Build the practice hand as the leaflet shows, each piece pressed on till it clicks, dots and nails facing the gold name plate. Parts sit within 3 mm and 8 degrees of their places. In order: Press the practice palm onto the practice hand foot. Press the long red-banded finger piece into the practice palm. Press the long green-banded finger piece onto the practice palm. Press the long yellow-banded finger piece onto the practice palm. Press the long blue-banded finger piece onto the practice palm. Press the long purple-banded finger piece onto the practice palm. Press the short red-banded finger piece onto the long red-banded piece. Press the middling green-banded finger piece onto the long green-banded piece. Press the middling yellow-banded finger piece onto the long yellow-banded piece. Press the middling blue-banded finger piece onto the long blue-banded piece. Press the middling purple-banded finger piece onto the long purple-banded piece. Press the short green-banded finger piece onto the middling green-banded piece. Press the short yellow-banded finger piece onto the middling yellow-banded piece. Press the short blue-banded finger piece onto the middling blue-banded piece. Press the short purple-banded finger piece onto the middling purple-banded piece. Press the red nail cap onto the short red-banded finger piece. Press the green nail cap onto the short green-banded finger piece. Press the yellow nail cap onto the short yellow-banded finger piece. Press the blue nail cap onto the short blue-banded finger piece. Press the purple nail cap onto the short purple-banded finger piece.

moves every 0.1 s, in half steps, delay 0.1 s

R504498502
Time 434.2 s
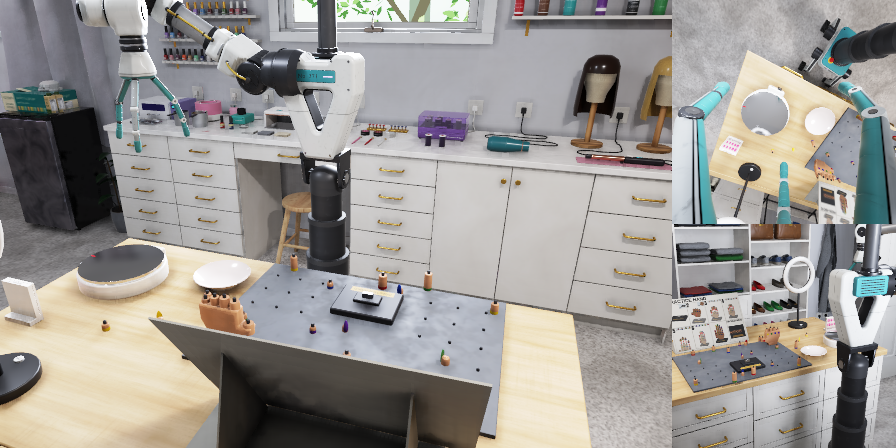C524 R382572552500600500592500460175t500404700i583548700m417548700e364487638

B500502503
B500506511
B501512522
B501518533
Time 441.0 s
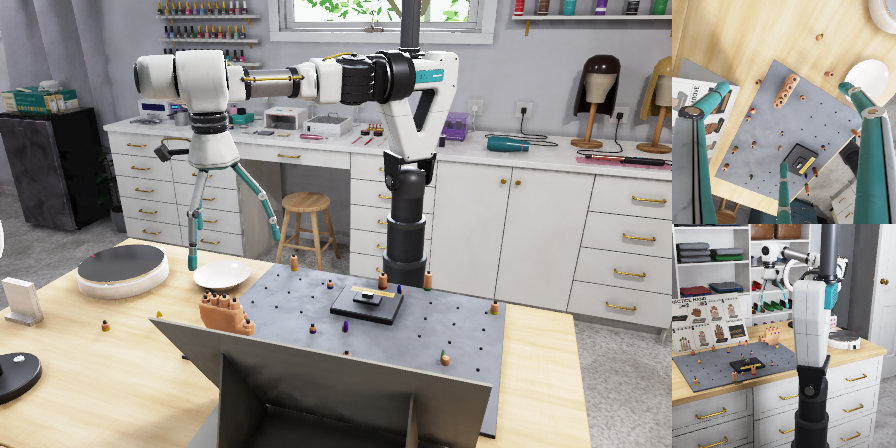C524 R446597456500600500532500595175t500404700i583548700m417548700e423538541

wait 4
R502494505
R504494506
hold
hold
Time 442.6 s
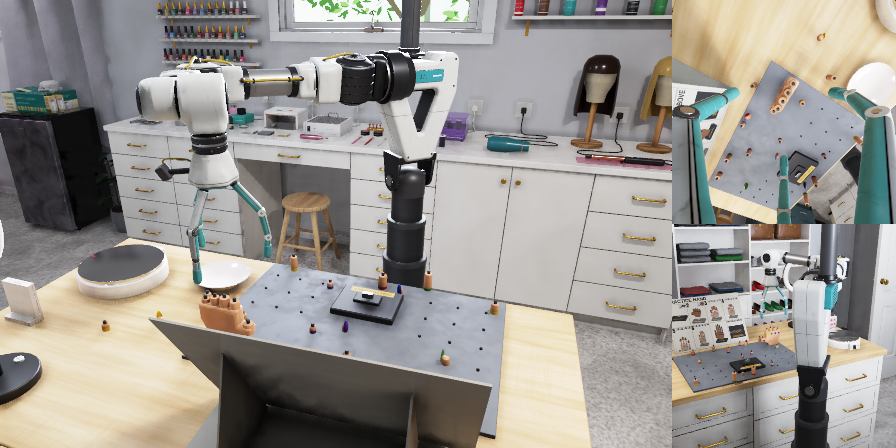C524 R444607457500600500532500595145t500421700i569539700m431539700e422538544

R493566510t500511500i490495500m510495500
R497556507t500511500i490495500m510495500
R500546504t500511500i490495500m510495500
R500530504t500511500i490494500m510494500
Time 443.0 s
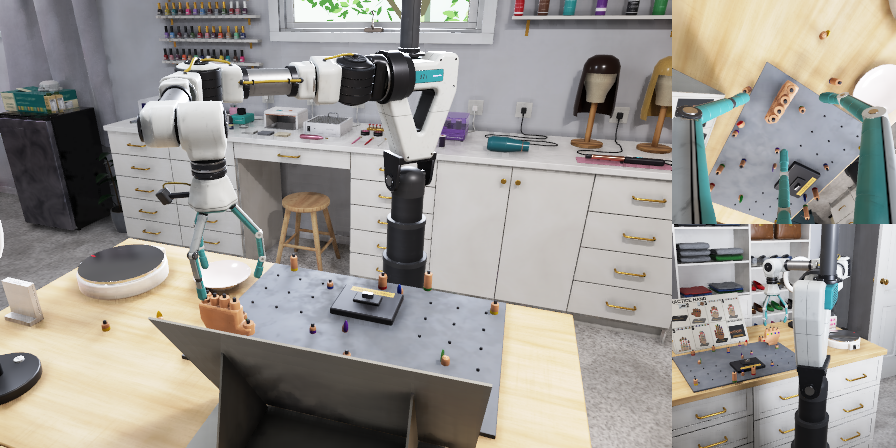C524 R442619458500600500532500595112t500438700i554532700m446532700e421538545

R501516503t500511500i490494500m510494500
Rt500511500i490494500m510494500
Rt500511500i490494500m510494500
Rt500511498i487492498m513492498
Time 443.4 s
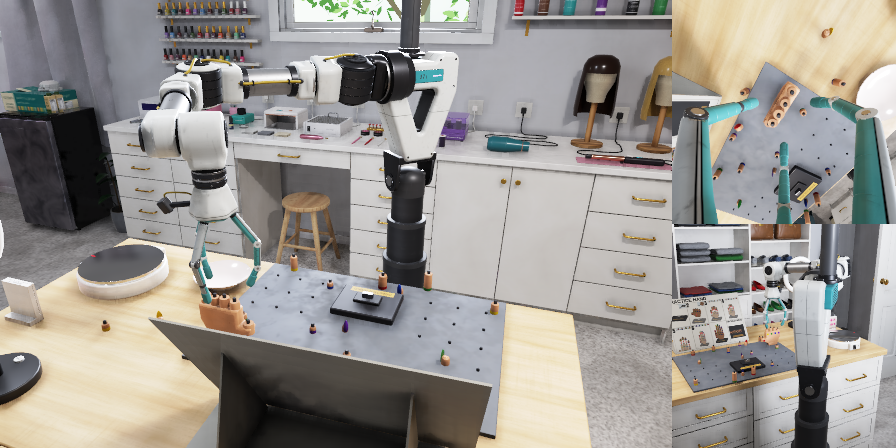C524 R442621458500600500532500595082t500453700i541524700m459524700e421538545

Rt500501500i499499500m501499500
Rt500505499i494496499m506496499
Rt500499501i502502501m498502501
R503500504i501501500m499501500
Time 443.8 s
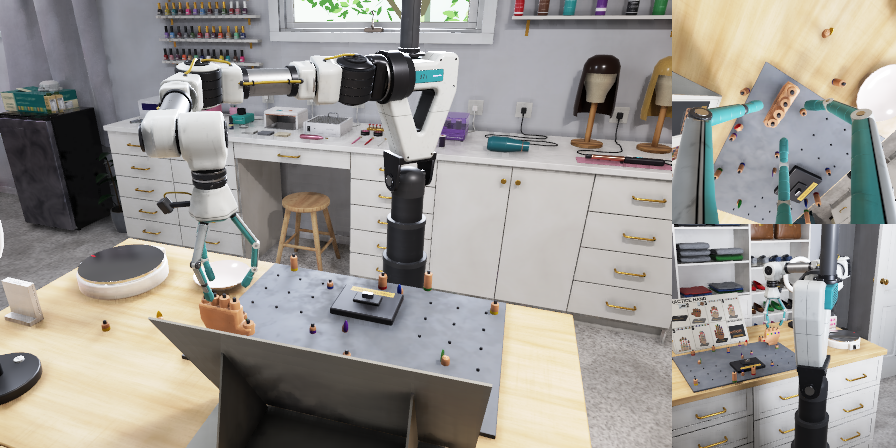C524 R442621458500600500532500595068t500459699i535520699m465520699e421538545

R503504504498502499500
R502510505500504500500t500499500
R500512504500506500500
R500522504t500501500
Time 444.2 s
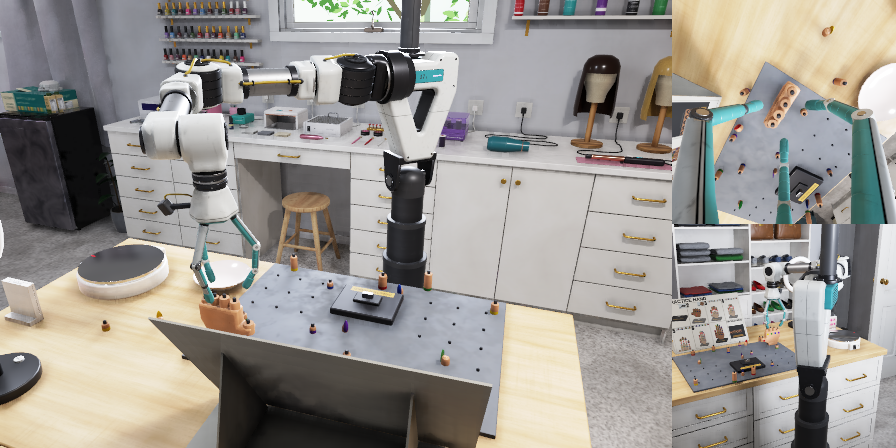C524 R442623459500600500533500594073t500457700i537522699m463522699e421538545

R501538503t500506499i493496499m507496499
R503548504t500502500i498499500m502499500
R504550502t500505500i496498500m504498500
R503540504t500504501i497498501m503498501
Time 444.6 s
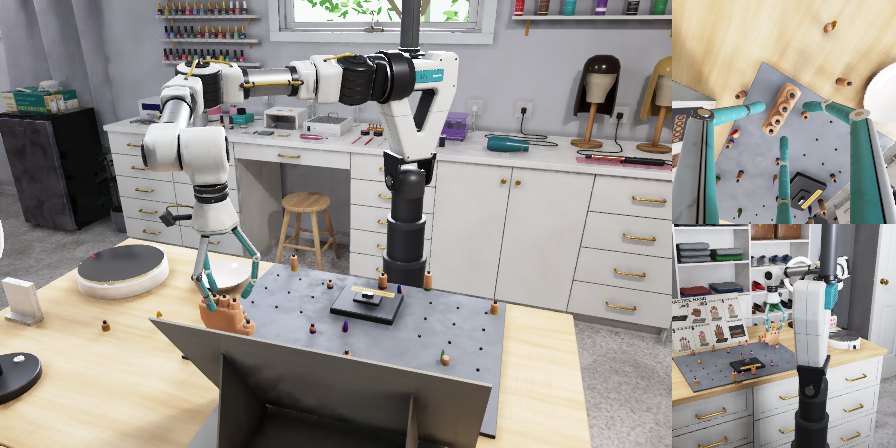C524 R442630459500600500534500594065t500461699i534520699m466520699e421539544

R501526503t500505500
R501512503t500504500i496497500m504498500
Rt500506499i494496499m506496499
Rt500513497i485491496m515491496
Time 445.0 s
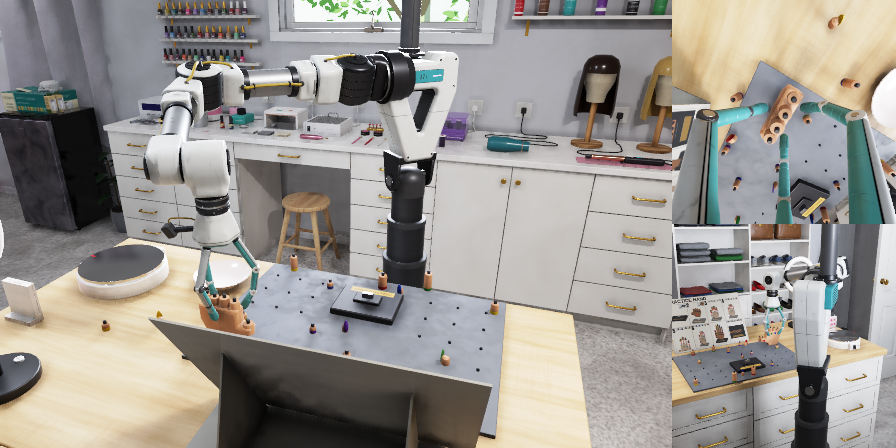C524 R442634458500600500534500594052t500468699i528516699m472516699e422539543

Rt500499500i500500501m500500501
Rt500501501i500500501m500500501
Rt500497502i503502502m501499502
Rt500499500m504498500
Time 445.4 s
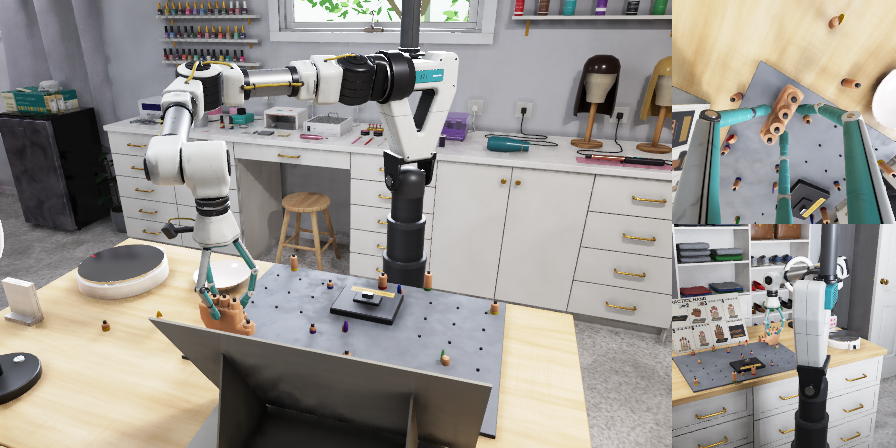C524 R442634458500600500534500594042t500472699i524514699m477513699e422539543

R501492503i501500500m504498500
R501482503t500504499i496498499m503498499
R501466503t500512497i487492496m512493496e497504505
R503452504t500519496i478488493m520488493e495504506
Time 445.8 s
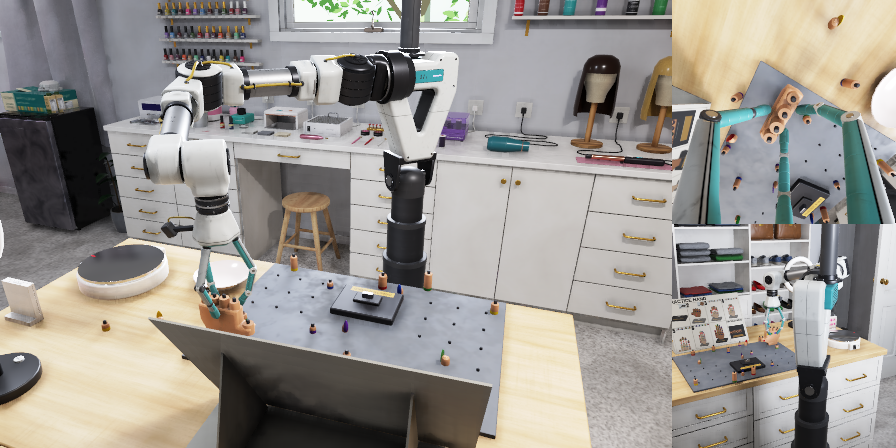C524 R442632458500600500534500594037t500473699i522513699m481511699e422539543

R503440504t500518495i480488493m520487492
R503444504t500520495i486489495m517486493
R503462504t500522494i491488496m512485494
Rt500521494i493488497m510484495
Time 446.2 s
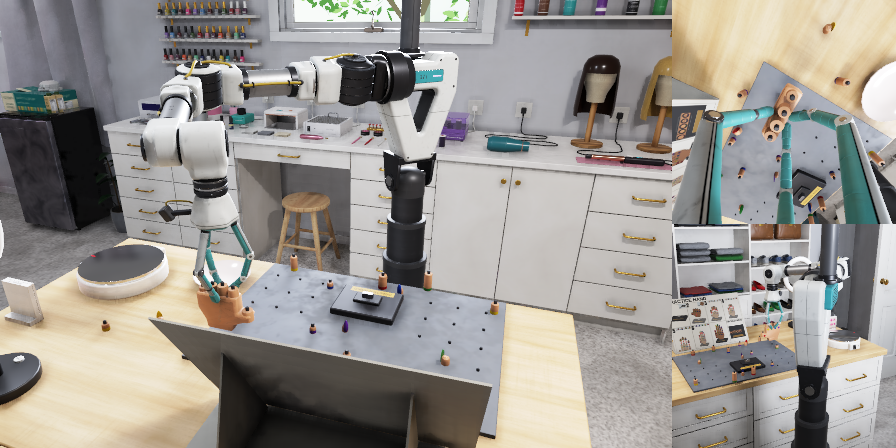C524 R443624459500600500534500594020t500476698i510509696m492510696e421539545

R501490503t500520494i493487496m509483494
hold
Ri493486495m508481494
R505494504
